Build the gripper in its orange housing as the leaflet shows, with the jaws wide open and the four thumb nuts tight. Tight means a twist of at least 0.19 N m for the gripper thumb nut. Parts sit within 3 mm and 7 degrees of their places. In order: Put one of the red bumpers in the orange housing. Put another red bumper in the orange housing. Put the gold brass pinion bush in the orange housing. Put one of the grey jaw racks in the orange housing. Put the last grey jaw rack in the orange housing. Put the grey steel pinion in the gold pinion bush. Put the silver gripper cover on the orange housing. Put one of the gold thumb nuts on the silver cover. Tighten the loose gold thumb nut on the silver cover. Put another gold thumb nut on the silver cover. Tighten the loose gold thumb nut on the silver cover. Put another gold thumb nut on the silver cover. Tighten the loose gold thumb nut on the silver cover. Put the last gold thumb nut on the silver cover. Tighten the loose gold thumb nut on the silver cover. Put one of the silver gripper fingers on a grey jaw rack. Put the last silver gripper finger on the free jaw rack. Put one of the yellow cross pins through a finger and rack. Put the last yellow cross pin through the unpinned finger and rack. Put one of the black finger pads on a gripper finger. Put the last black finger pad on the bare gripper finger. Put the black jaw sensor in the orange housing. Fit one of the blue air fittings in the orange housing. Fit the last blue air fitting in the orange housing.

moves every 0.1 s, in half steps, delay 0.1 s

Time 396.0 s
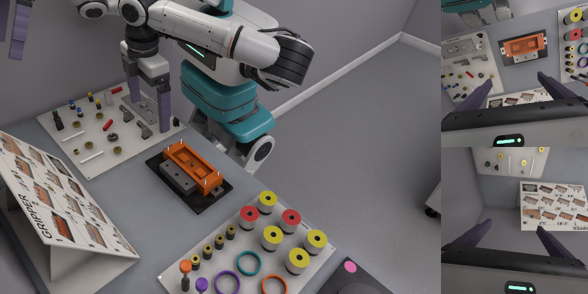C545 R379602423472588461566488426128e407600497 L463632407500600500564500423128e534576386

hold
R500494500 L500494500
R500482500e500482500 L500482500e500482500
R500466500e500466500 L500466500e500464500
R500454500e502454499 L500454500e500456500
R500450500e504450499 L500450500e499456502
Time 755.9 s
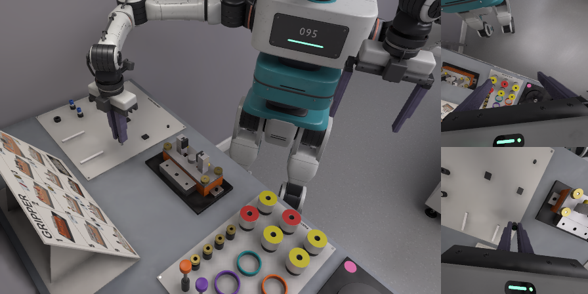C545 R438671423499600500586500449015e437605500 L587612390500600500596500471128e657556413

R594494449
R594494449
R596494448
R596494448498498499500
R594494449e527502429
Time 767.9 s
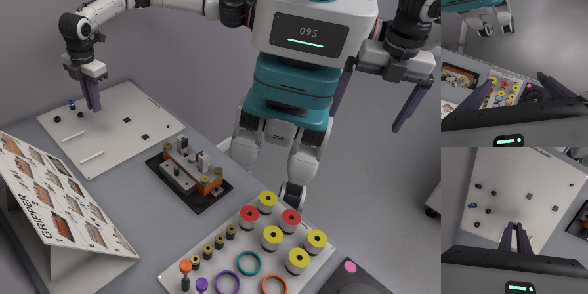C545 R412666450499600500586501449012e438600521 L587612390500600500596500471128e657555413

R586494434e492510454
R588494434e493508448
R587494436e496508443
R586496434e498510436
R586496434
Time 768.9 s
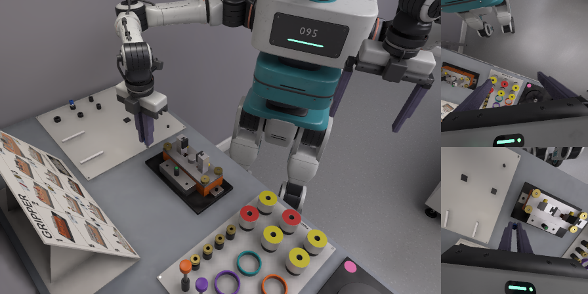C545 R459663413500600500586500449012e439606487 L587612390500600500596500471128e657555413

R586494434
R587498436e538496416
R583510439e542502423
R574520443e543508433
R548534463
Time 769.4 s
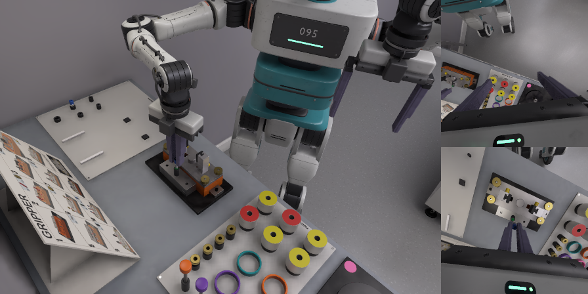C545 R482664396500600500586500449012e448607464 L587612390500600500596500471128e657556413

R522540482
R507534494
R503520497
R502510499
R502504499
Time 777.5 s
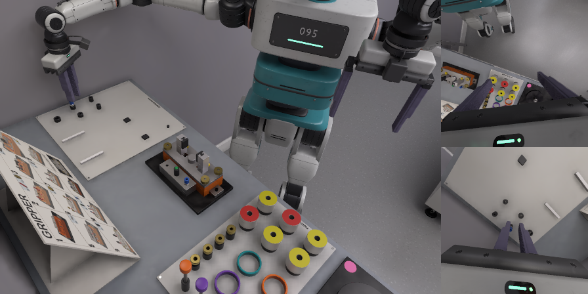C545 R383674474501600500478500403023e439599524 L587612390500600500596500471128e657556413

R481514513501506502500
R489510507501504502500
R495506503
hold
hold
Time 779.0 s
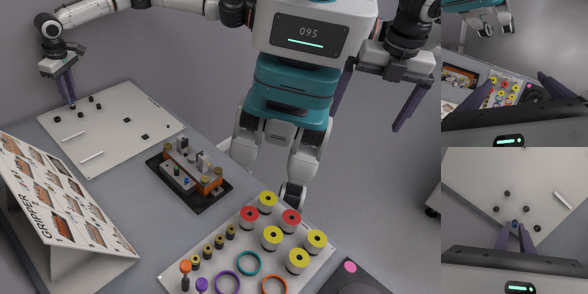C545 R379681477500600500473500404023e439601522 L587612390500600500596500471128e657556413

R502508499500500500500
hold
hold
R500500500500500500477
hold
hold
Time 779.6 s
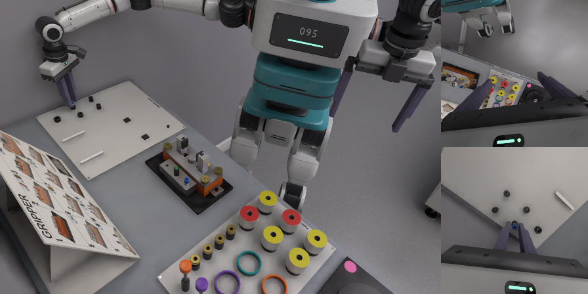C545 R379683477500600500473500404019e438601522 L587612390500600500596500471128e657556413

hold
hold
hold
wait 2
R500478500
R503458497
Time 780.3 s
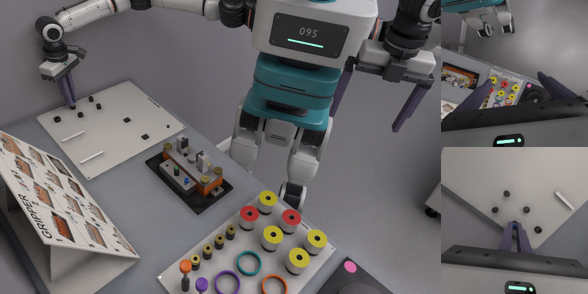C545 R379683477500600500473500404013e439601522 L587612390500600500596500471128e657556413

R527460478500494500500
R557476458500486500500
R575486445502482499500
R580492442501480498500
R581494440499480498500
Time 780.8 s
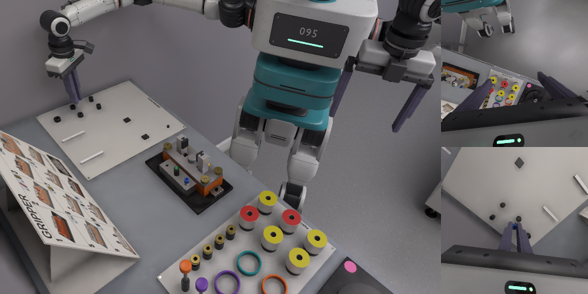C545 R390675469499600500481500402012e439599525 L587612390500600500596500471128e657556413

R583496439499480498500
R583496439499480498500
R583494439499480498500
R583494437499480498500
R583494439499480498500
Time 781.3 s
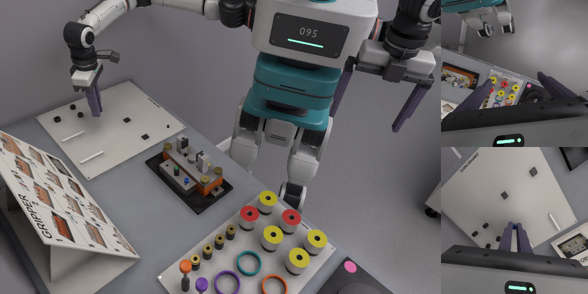C545 R412673452499600500500500400012e439600522 L587612390500600500596500471128e657556413

R581494438499480498500e494510460 Le502500499
R581496440499480498500
R583494437500480500500
R583496439500480500500
R581494440499480498500
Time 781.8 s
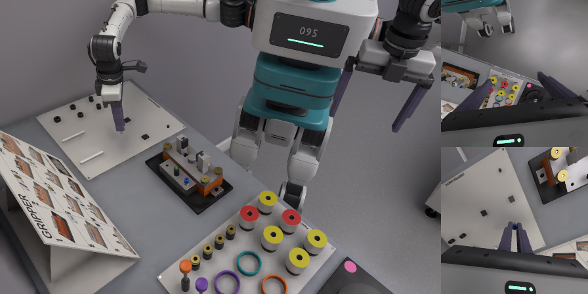C545 R435672436500600501519501402012e437604510 L587612390500600500596500471128e657556412

R583494439499480498500
R583494439498480501500
R581496440498480501500e511510425
R581496440499480498500e515508424
R578496442499480498500e520508425
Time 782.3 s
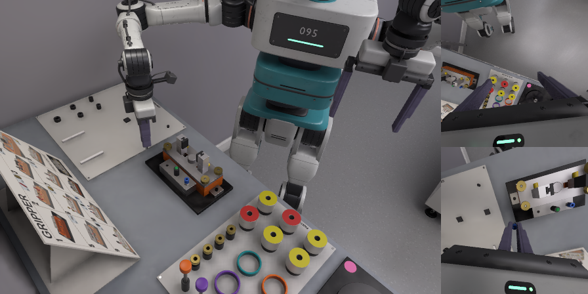C545 R457670419499600500538500407012e438608491 L587612390500600500596500471128e657556412

R559504458500486500500
R535512474500492500500
R517514487498496499500
R511510493498498499500
R505504497500498500500
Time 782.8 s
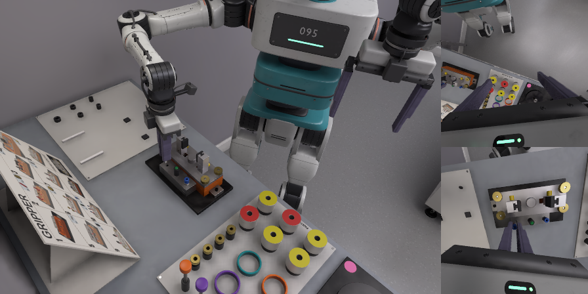C545 R471672409500600500548500412012e442610478 L587612390500600500596500471128e657556413

R503500497
hold
R500500500
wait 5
R500502500
R500506500
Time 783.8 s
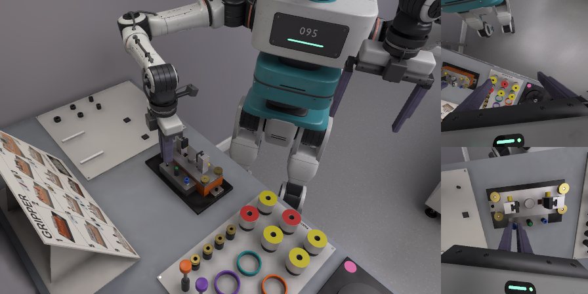C545 R472672408500600500549500413012e442611477 L587612390500600500596500471128e657556412

R500508500
R500508500
hold
R500502500
R499502498
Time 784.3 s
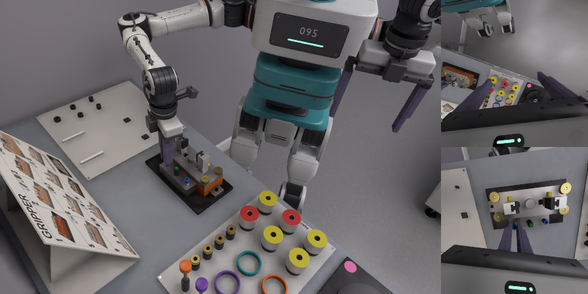C545 R471674408500600500549500413012e442611477 L587612390500600500596500471128e657556412

R498504499
R500508500
R500512500
R500514500
R500514500
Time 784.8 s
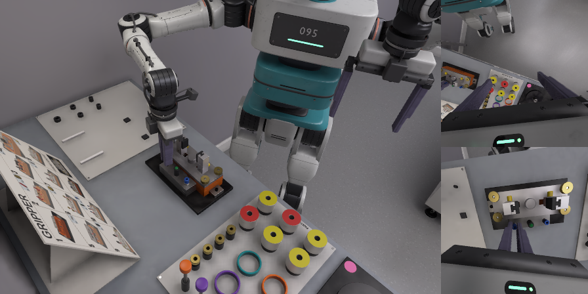C545 R471675408500600500549500413012e443612477 L587612390500600500596500471128e657556412

hold
hold
hold
R501510502
R501514502
R500520500
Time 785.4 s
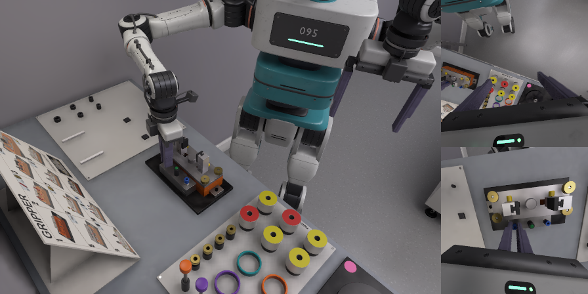C545 R471677408500600499549500413012e443612477 L587612390500600500596500471128e657556412

R500524500
R501528502
R501528502
hold
R500526500
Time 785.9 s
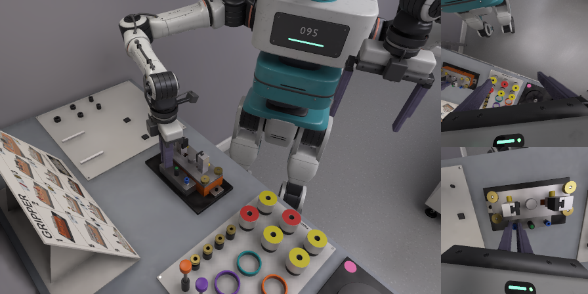C545 R471677408500600499549500413012e443613477 L587612390500600500596500471128e657556412

hold
hold
R500516500
R500508500
R500504500
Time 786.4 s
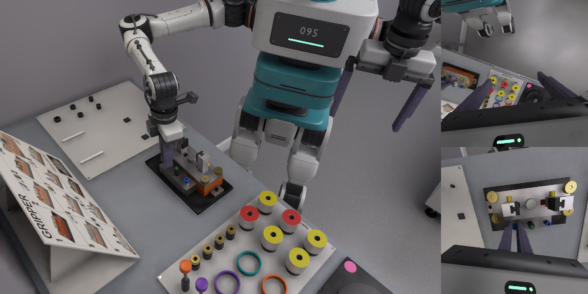C545 R471678408500600500549500413012e443613477 L587612390500600500596500471128e657556412

R500498500
R500496500
R500494500
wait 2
R500494500502500499510
R500494500502500499508
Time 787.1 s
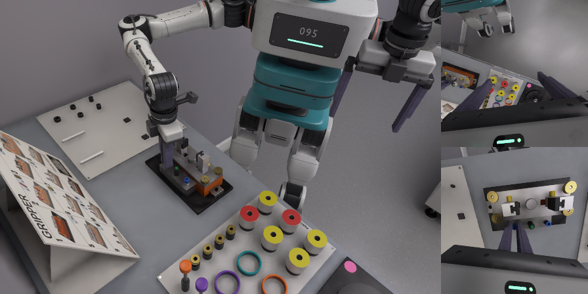C545 R471678408500600500549500413012e443613477 L586612390500600500596500471128e657556413

R500492500500500500500
hold
R501502502
hold
hold
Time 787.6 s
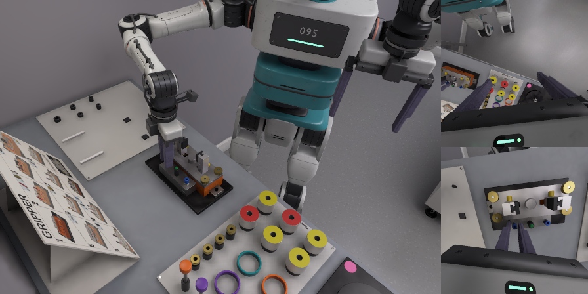C545 R471676408500600500549500413020e443612477 L587612390500600500596500471128e657556413

hold
hold
hold
R500480500
R500456500
R500434500
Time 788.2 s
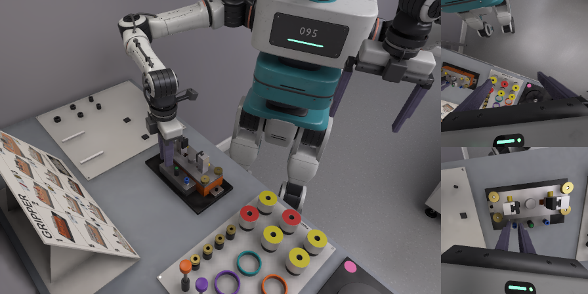C545 R471674408500600500549500413020e443612477 L587612390500600500596500471128e657556412

R500420500e499466490
R500406500
R500404500500500500540
R500422500500500500540
R500446500502500499540e502470491
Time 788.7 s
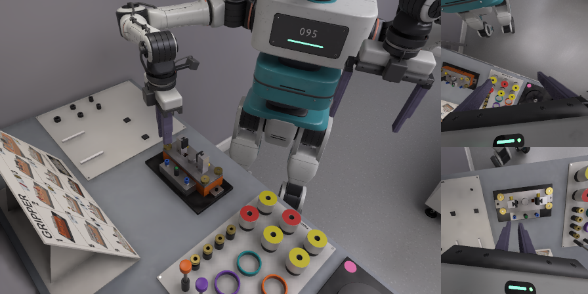C545 R471651408500600500549500413020e442604475 L587612390500600500596500471128e657556413

R500468500502500499540e502474493
R500482500500500500540e502482499
R500492500500500500540e501488498
R500496500500500500540
R500498500500500500540
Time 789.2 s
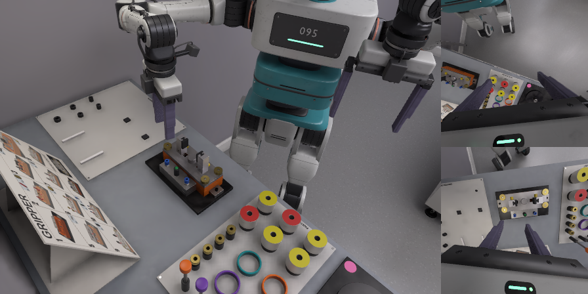C545 R471644408500600500548500413060e443598474 L587612390500600500596500471128e657556412

R500500500500500500540
R500500500500500500540
R500500500500500500540
R500500500500500500528
hold
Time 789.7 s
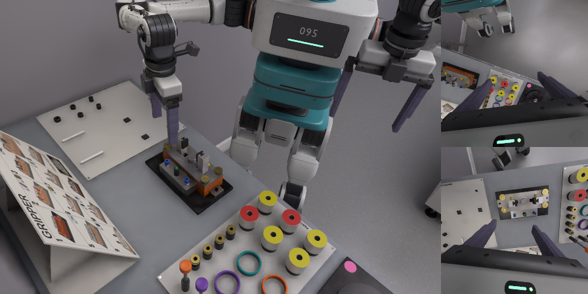C545 R471644408500600500549500413100e443598474 L587612390500600500596500471128e657556412

hold
hold
hold
hold
hold
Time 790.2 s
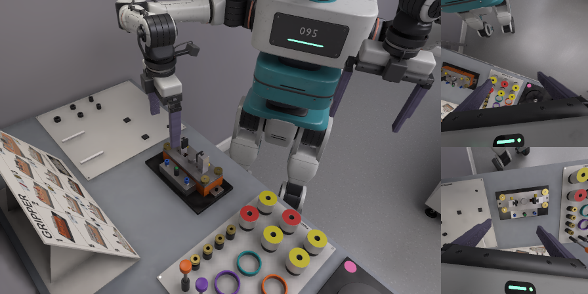C545 R471644408500600500549500413128e443598474 L587612390500600500596500471128e657556412

hold
hold
hold
hold
hold
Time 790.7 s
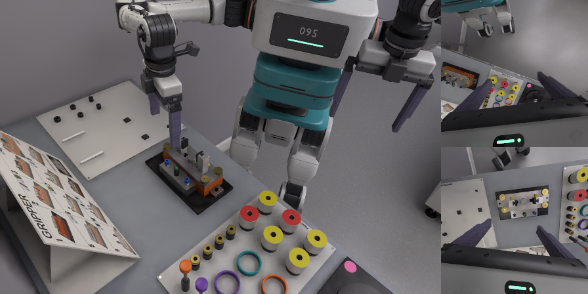C545 R471644408500600500549500413128e443598474 L587612390500600500596500471128e657556412

done
